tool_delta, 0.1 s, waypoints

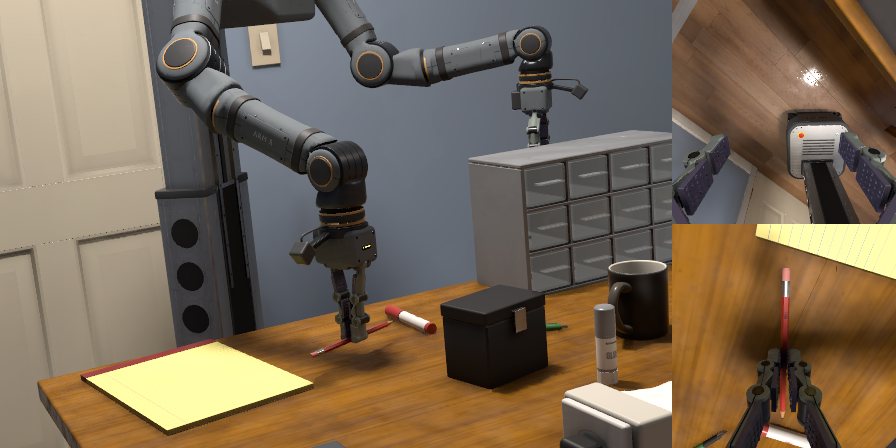R -17 417 1389, 0 100 0, -74 0 67, 6. L 380 300 2048, 0 100 0, -33 0 -94, 106. Camera 1222, -2 19 98, 100 10 0

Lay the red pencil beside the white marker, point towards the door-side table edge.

R482529478499500453494 L500500500500500500500
